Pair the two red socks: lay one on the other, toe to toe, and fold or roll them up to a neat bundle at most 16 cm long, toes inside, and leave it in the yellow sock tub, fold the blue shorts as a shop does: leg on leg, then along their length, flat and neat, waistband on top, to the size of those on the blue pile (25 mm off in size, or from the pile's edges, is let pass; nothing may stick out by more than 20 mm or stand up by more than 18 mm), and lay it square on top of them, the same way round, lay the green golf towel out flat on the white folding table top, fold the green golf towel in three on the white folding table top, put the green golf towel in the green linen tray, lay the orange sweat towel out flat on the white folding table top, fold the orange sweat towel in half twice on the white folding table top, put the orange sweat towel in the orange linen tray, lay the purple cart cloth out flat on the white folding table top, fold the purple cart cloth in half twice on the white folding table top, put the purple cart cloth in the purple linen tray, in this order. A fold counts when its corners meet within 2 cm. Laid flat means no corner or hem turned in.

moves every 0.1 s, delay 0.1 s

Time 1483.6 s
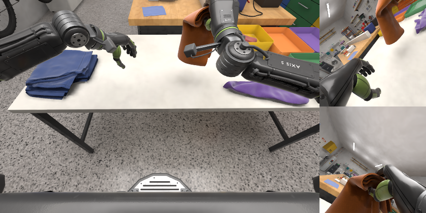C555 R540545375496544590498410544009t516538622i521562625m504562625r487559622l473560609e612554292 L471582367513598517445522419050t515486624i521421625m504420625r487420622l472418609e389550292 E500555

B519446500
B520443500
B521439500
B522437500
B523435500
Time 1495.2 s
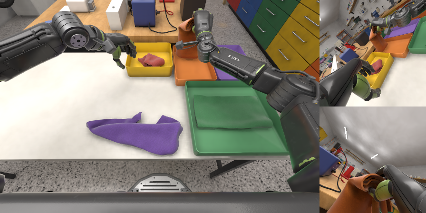C555 R543572421500546589500411546010t516538622i521562625m504562625r487559622l473560609e591566307 L470583366512598517445521419050t515486624i521421625m504420625r487420622l472418609e390550292 E500555

R501506486498500500500
R501507486498500500500
R501507486497500500500
R502506486497500500500
R501507487497500500500e508498496
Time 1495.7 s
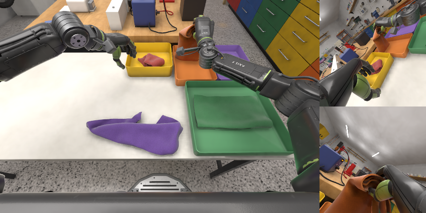C555 R543576414500550587500413550010t515538622i521562625m504562625r487559622l473560609e596568304 L470583367512598517445521419050t515486624i521421625m504420625r487420622l472418609e390550292 E500555

R502507488497500500500
R501507488496500500500
R501507487496500500500
R500508487496499500500
R501508488496500500500i500495499
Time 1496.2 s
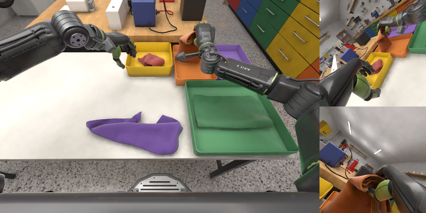C555 R544581407500556583500417556010t516537623i521562625m504562625r487559622l473560609e600567301 L470582367512598517445521419050t515486624i521421625m504420625r487420622l472418609e391550292 E500555

R501509489495500500500
R500509489495500500500
R501509489495500500500r500499500
R501510490495500500500m500497500
R501509491495500500500
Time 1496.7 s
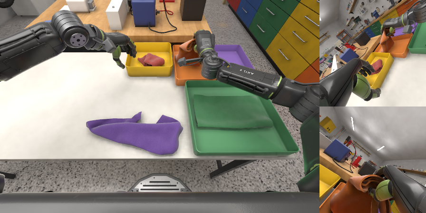C555 R544586401500563578500422563010t516537623i521561625m504562624r487559622l473560609e603567299 L470582367512598517445521419050t515486624i521421625m504420625r487420622l472418609e391550292 E500555

R501508491495500500500t501508498i500495499e503496499
R501507492496500500500i500494498r500499500l500499500
R500504494497500500500t500509497
R500503496497500500500t500510497m500497499r500498500
Rl500499500
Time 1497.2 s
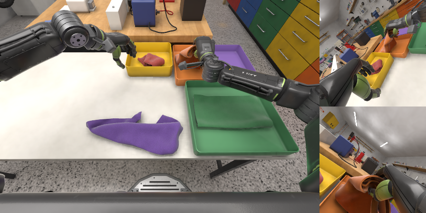C555 R545591397500569572500428569010t516536623i521561625m504561625r487558622l473559609e605567298 L470582367512598517445521419050t515486624i521421625m504420625r487420622l472418609e390550293 E500555

hold
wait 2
R500496500501500500500
R501494502502500500500
R501491505504500500500
R501489507504500500500
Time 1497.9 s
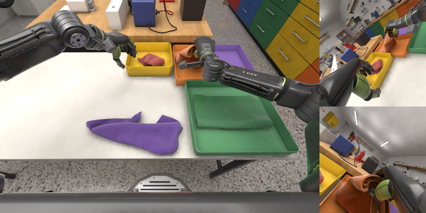C555 R545590398500568573500427568009t516537623i521561625m504561625r487557622l473558609e605567298 L470582367512598517445521419050t515486624i521421625m504420625r487420622l472418609e391550293 E500555

R501488508504500500500
R501487509505500500500
R501488510505500500500
R500489510505500500500
R500489511505500500500
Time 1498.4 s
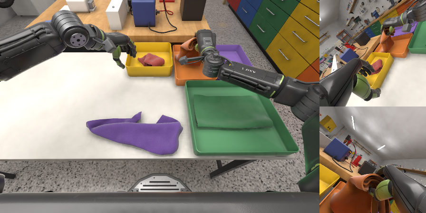C555 R545585403500563578500422563009t516537623i521561625m504561625r487557622l473558609e603567300 L470582367512598517445521419050t515486624i521421625m504420625r487420622l472418609e391550293 E500555

R501490511504500500500e494497505
R501489511504500500500
R500489511504500500500
R500490511504500500500i500493498
R500490512504500500500
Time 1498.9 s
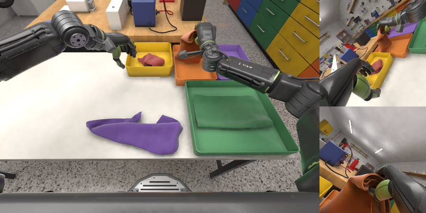C555 R545579411500556583500417556009t516538623i521562625m504561625r487557622l473558609e599566303 L470582367512598517445521419050t515486624i521421625m504420625r487420622l472418609e391550292 E500555

R500491513503500500500
R500492514503500500500
R500494514
R500497514
R500498514
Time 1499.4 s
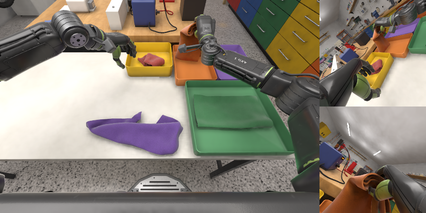C555 R545576418500553585500415553009t516538623i521562625m504561625r487557622l473558609e595566305 L470582367512598517445521419050t515486624i521421625m504420625r487420622l472418609e391550292 E500555

R501498514e487497507
R501498512e488496507
R500498510
R500498507
R500498504
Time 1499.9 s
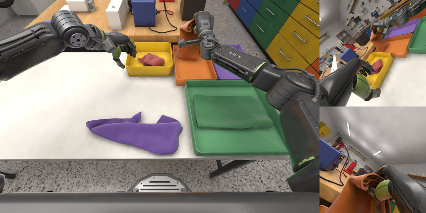C555 R545576426500553585500415553009t516538623i521562625m504561625r487557622l473558609e589565309 L470582366512598517445521419050t515486624i521421625m504420625r487420622l472418609e391550292 E500555

hold
hold
hold
R501499499
hold
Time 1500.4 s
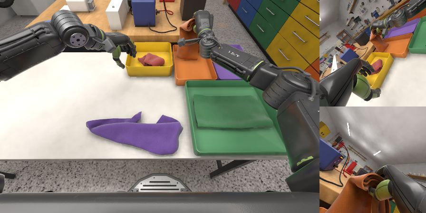C555 R545576427500553585500415553009t516538623i521562625m504561625r487557622l473558609e587565309 L470582366512598517445521419050t515486624i521421625m504420625r487420622l472418609e391550292 E500555

R500498499
hold
hold
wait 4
R500495499502500500500
R500490499504500500500
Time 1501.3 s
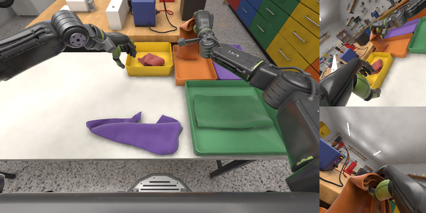C555 R545576427500553585500415553009t516538623i521562625m504561625r487557622l473558609e587565309 L470582366512598517445521419050t515486624i521421625m504420625r487420622l472418609e391550292 E500555

R500487498505500501500
R500486499505500501500
R500487500505500500500
R499489501504500500500
R499493503
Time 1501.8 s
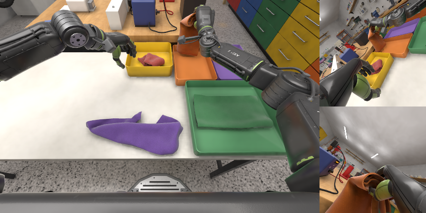C555 R545570428500546589500411546009t516538623i521562625m504561625r487557622l473558609e587565309 L470582366512598517445521419050t515486624i521421625m504420625r487420622l472418609e391550292 E500555

R499496506501500500500
R499498509
R500500510501500500500
R499500508
R499499504
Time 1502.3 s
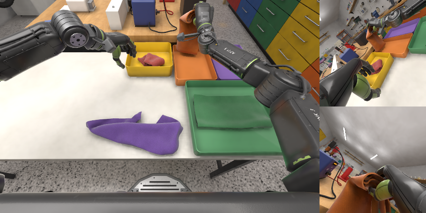C555 R544568432500544590500410544009t516538623i521562625m504561625r487557622l473558609e581565311 L470582366512598517445521419050t515486624i521421625m504420625r487420622l472418609e391550292 E500555

R500498501
hold
hold
hold
hold
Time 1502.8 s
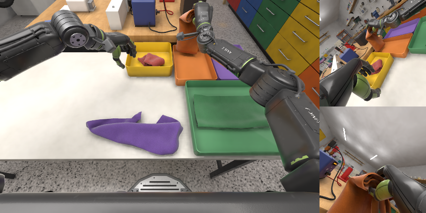C555 R544569434500544590500410544009t516538623i521562625m504561625r487557622l473558609e579565312 L470582366512598517445521419050t515486624i521421625m504420625r487420622l472418609e391550292 E500555

R500501497
R500504496
R500506494
R500506492e505501498
R501503490500500500500e508499497
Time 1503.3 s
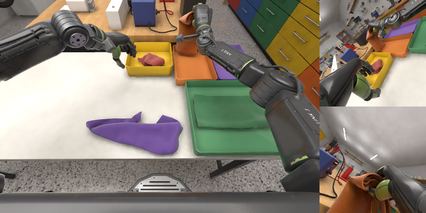C555 R544571433500544590500410544009t516538623i521562625m504561625r487557622l473558609e580566311 L470582366512598517445521419050t515486624i521421625m504420625r487420622l472418609e391550292 E500555

R502500489499500500500
R501500487
R501500487
R500499486
R501499486499500500500
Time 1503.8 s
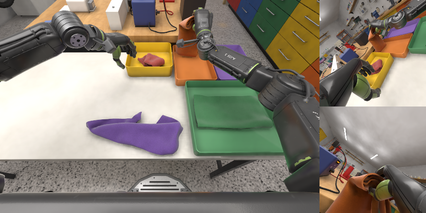C555 R544573427500544590500410544009t516538623i521562625m504561625r487557622l473558609e586567309 L470582366512598517445521419050t515486624i521421625m504420625r487420622l472418609e390550292 E500555

R501499486
R500500487499500500500
R500501487498500500500
R500502487
R501503487498500500500
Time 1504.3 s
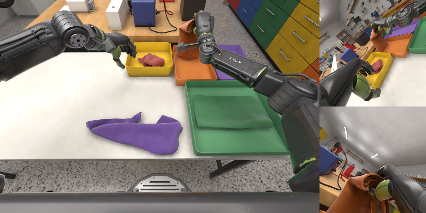C555 R544573420500547588500412547009t516538623i521562625m504561625r487557622l473558609e592568306 L470582366512598517445521419050t515486624i521421625m504420625r487420622l472418609e390550292 E500555

R501504488498500500500
R501505489498500500500
R500505489498500500500
R500504488497500500500e507497497
R501504488497500500500
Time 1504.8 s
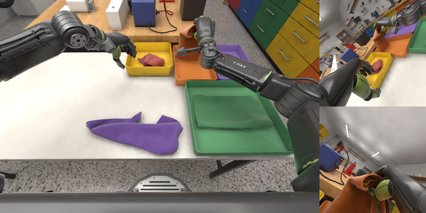C555 R544577414500551586500414551009t516538623i521562625m504561625r487557622l473558609e597568303 L470582367512598517445521419050t515486624i521421625m504420625r487420622l472418609e390550292 E500555

R501505489497500500500
R500507489497500500500
R501507490497500500500
R500507491497500500500
R500506492497500500500
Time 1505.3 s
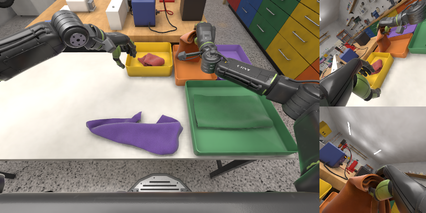C555 R545580409500555584500416555009t516538623i521562625m504561625r487557622l473558609e600568301 L470582367512598517445521419050t515486624i521421625m504420625r487420622l472418609e391550292 E500555

R501504493497500500500
R501502494
R501501496499500500500
R500500497
hold
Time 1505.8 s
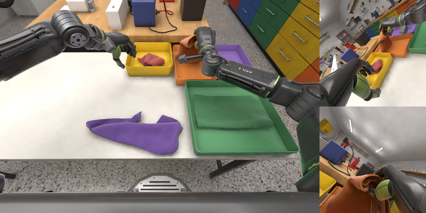C555 R545583406500559581500419559009t516537623i521561625m504561625r487557622l473558609e602568300 L470582367512598517445521419050t515486624i521421625m504420625r487420622l472418609e390550293 E500555

hold
hold
R500500498499500500500
R500502496498499500500
R501504494498499500500
R501506492497500499500
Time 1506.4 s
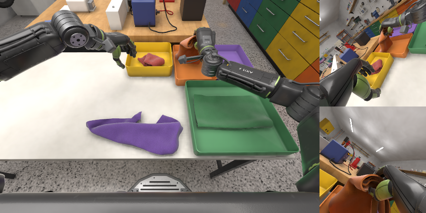C555 R545584405500560580500420560009t516537623i521561625m504561625r487557622l473558609e602568300 L470582367512598517445521419050t515486624i521421625m504420625r487420622l472418609e391550292 E500555

R501507491496500499500
R501507491496500500500
R501507492496500500500e503497499
R500508492496500500500e503496499
R501507492496500500500
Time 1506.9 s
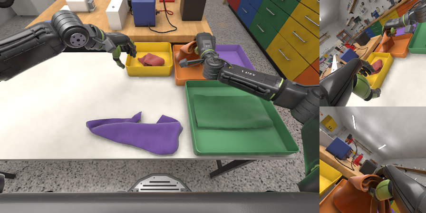C555 R545589401500565576499424565009t516537623i521561625m504561625r487557622l473558609e604568298 L470582367512598517445521419050t515486624i521421625m504420625r487420622l472418609e390550293 E500555

R501507492496500500500
R501508491495500500500
R501508492495500500500m500497499
R500508492496500500500
R500508492496500500500
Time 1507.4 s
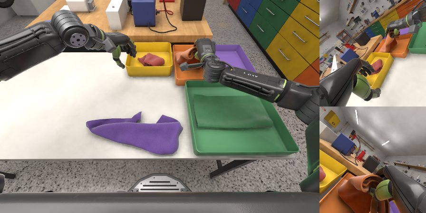C555 R546594397500571570500430571009t516537623i521561625m504561625r487557622l473558609e606567297 L470582367512598517445521419050t515486624i521421625m504420625r487420622l472418609e391550293 E500555

R500508493495500500500
R500508493495500500500
R500508493495500500500
R501508492495500500500
R501508492494500500500
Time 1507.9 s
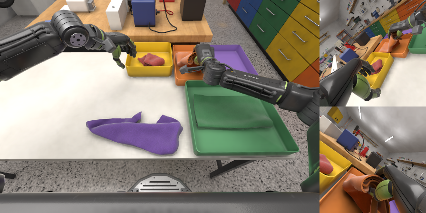C555 R545599393500577564500436577009t516537624i521561625m504561625r487557622l473558609e607568297 L470582367512598517445521419050t515486624i521421625m504420625r487420622l472418609e391550293 E500555

R501508492494500499500
R501507492494500500500
R500507492493500500500
R500507492493500500500
R500507492493500500500e500493502
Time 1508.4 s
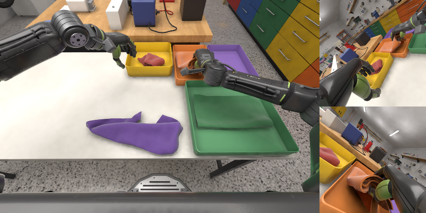C555 R546605389500584554500446584009t516536624i521560625m504560625r487557622l473558609e608567296 L470582367512598517445521419050t515486624i521421625m504420625r487420622l472418609e390550293 E500555

R500506493493500500500
R500504494493500500500
R500503495494500500500
R500502497496500500500
hold
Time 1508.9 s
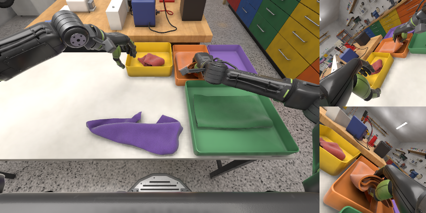C555 R546608385500590543500457590009t516536624i521560625m504560625r487557622l473558609e608564297 L470582367512598517445521419050t515486624i521421625m504420625r487420622l472418609e391550293 E500555

hold
hold
R500498500
R500497500501500500500
R500497501t500507498i499496500m500498500r500501499l500501500
R500497502501500500500t500498499i500502500m500503500r500507500l500507500
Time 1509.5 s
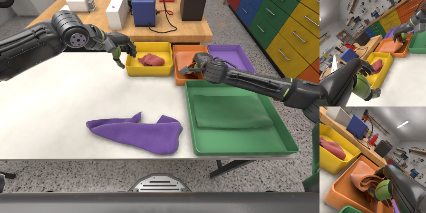C555 R546609385500590543499457590009t516536624i521560625m504560625r487557622l473558609e608564297 L470582367512598517445521419050t515486624i521421625m504420625r487420622l472418609e391550293 E500555

R499496503502500500500t499490500i500507500m500508500r500511499
R499495502t499492500i500505500m500506500r500508500l500507500
R500496502501500500500t499486500i500512500m500510500r500510500l501510500
R500496502501501500500t500492500i500506500m500505500r500506500l500509500
R500497501501501500500t500493500i500507500m500507500r500508500l500510500
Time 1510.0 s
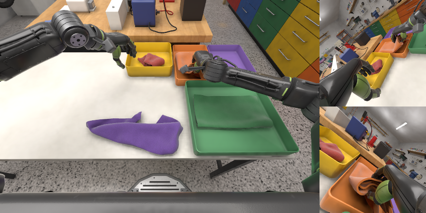C555 R546607387500589545500455589031t515524624i521570625m504570625r487569622l473570610e607564297 L470582367512598517445521419050t515486624i521421625m504420625r487420622l472418609e391550293 E500555

R500498500501500500500
hold
hold
hold
hold
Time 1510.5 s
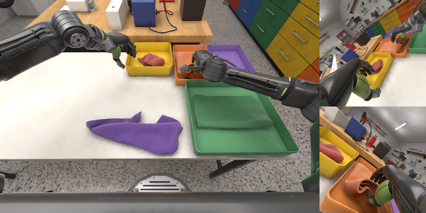C555 R545607388500589546500454589040t514519624i521574625m504575625r487575622l473577610e607564297 L470582367512598517445521419050t515486624i521421625m504420625r487420622l472418609e391550293 E500555

R500497499t501498500i500502500m500502500r500502500l500502500
R501496497t501495500i500506500m500505500r500505500l500505500
R501494495
R500494494t500494500i500506500m500505500r500505500l500505500
R500493494m500504500r500504500l500504500
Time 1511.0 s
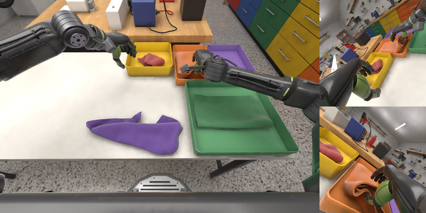C555 R546605386500589546500454589049t515515624i521579625m504579625r487579622l472582610e608564297 L470582367512598517445521419050t515486624i521421625m504420625r487420622l472418609e391550293 E500555

R500493494t500496500i500503500r500504500
R500493493
R500494492i500502500m500502500l500501500
R500494492499500500500
R500494492t500499500r500501500l500501500
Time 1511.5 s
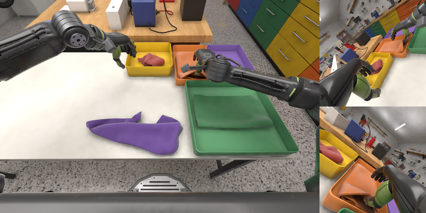C555 R546602383500589545500455589058t515510624i521583625m504583625r487584622l472586610e609563296 L470582367512598517445521419050t515486624i521421625m504420625r487420622l472418609e391550293 E500555

R500494492499500500500
R500495492498500500500
R500495493
R500496493499500500500
R500497495
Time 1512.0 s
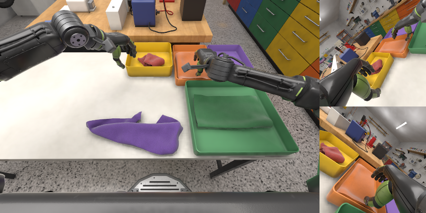C555 R546600379500590543500457590059t515510624i521584625m504584625r487585622l472586610e611561295 L470582367512598517445521419050t515486624i521421625m504420625r487420622l472418609e391550293 E500555

R500498497
hold
hold
hold
R500499504496500500500e496492505
R499499510492500500500
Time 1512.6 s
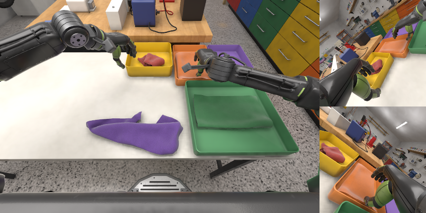C555 R546600378500591542500458591059t515510624i521584625m504584625r487585622l472586610e611561294 L470582367512598517445521419050t515486624i521421625m504420625r487420622l472418609e391550293 E500555

R499499516490500500500
R499501518487500500500
R499501518487500500500
R500503517488500500500
R500506515490500500500
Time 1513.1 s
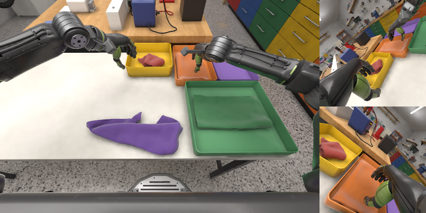C555 R545602387500598521500479598059t515510624i521584625m504584625r487585622l472586610e605556301 L470583367512598517445521419050t515486624i521421625m504420625r487420622l472418609e391550292 E500555

R500508512492500500500
R500512510493500500500
R500516508494500500500
R501518506495500500500
R501516503497500500500
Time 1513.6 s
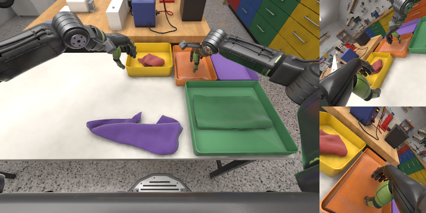C555 R545609393500600506500494600059t515510624i521584625m504584625r487585622l472586610e596556306 L470583367512598517445521419050t515486624i521421625m504420625r487420622l472418609e391550292 E500555

R500511501499500500500
R500508500499501500500
R501504500
hold
hold
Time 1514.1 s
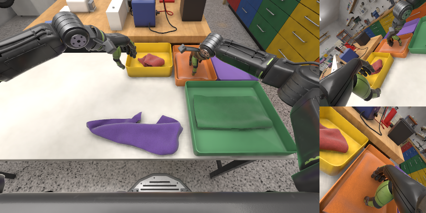C555 R545615394500600503500497600059t515510624i521584625m504584625r487585622l472586610e593559307 L470583367512598517445521419050t515486624i521421625m504420625r487420622l472418609e390550292 E500555

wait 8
R501500499
hold
R500500499
hold
R500500499
hold
R500500499
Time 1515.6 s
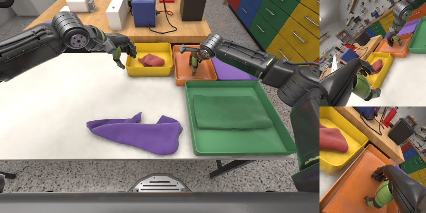C555 R545615394500600503500497600059t515510624i521584625m504584625r487585622l472586610e593559307 L470583367512598517445521419050t515486624i521421625m504420625r487420622l472418609e391550292 E500555

R500500499
hold
hold
R500500499
R501500500
R501500501
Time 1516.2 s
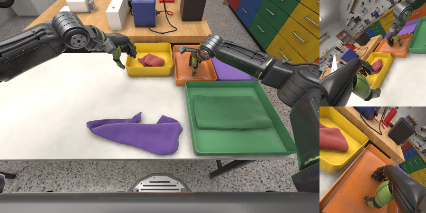C555 R545616394500600503500497600059t515510624i521584625m504584625r487585622l472586610e593560307 L470583367512598517445521419050t515486624i521421625m504420625r487420622l472418609e391550292 E500555

R501500502
R501500503
R501500503
R501500503
R501500503
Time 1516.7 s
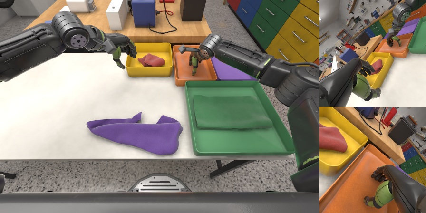C555 R546616396500600503500497600059t515509624i521584625m504584625r487585622l472586610e592560308 L470583367512598517445521419050t515486624i521421625m504420625r487420622l472418609e391550292 E500555

R502500503
R501500503
R501500503t500500501
R501499503m501501500
R502499503
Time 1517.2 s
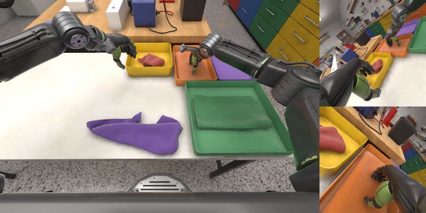C555 R546617398500600503500497600060t515509624i521584625m504584625r487585622l472586610e590560309 L470583367512598517445521419050t515486624i521421625m504420625r487420622l472418609e391550292 E500555

R502499502
R501500501
Rt500502499i500498500m500499500r501494500l500494500
Rt500507499i500495500m500498500
Rt500509499i500494500m500497500r500494500
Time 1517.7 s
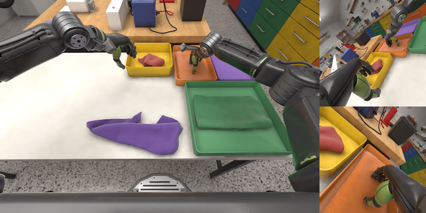C555 R547617399500600503500497600060t515509625i521583625m505584625r487584622l472585610e589560309 L470583367512598517445521419050t515486624i521421625m504420625r487420622l472418609e391550292 E500555

Rt500508500i500494500m500496500r500496500l500497499
Rt500506500i500495500m500496500r500495500l500496500
R500496499t500503500m500496500r500495500l500495500
R500491498i500497500m499496500r500495500l500496500
R501485498r500496500l500496500
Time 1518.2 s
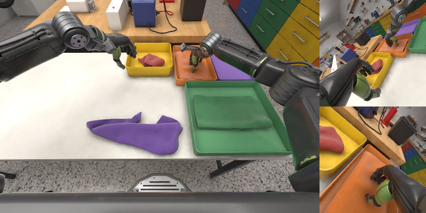C555 R547616399500600503500497600045t515517624i521576625m505579625r488574622l472576609e589560309 L470583367512598517445521419050t515486624i521421625m504420625r487420622l472418609e391550292 E500555

R501479499t500495500i500506500m500503500r500507500l500508500
R500477500t500492500i500509500m500507500r500510500l501510500
R500504498i500509500r500510500
Rt500495500r500507500l501505500
Rl500503500
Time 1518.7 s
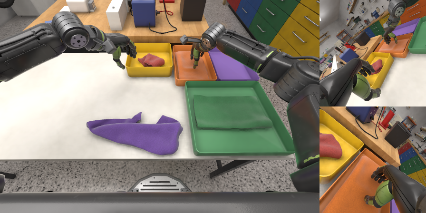C555 R547610399500600503501497600056t515512624i521583625m504583625r488581622l473584609e590558309 L470583367512598518445522419050t515486624i521421625m504420625r487420622l472418609e391550293 E500555

hold
hold
R501493499
R501487500
R500482500
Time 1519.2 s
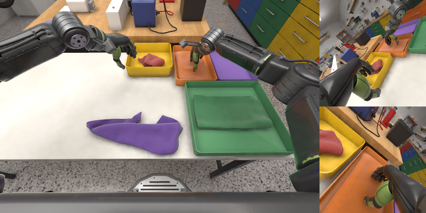C555 R547612399500600503500497600060t515509624i521584625m504584625r488585622l473586609e590559309 L470583366512598517445521419050t515486624i521421625m504420625r487420622l472418609e391550292 E500555

R501482500
R505484500
R511488499
R518491498501500500500
R525492498502500500500
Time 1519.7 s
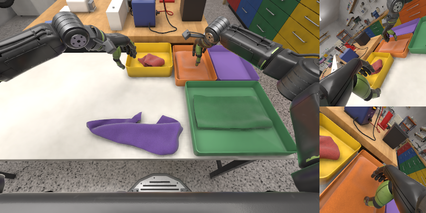C555 R549604399500600503500497600060t515509624i521584625m504584625r488585622l473586609e592555309 L470583367512598517445521419050t515486624i521421625m504420625r487420622l472418609e391550292 E500555

R531494498e517496491
R532496498e516496491
R531496498501500500500e514499492
R529497498e512501492
R526498499e510500492
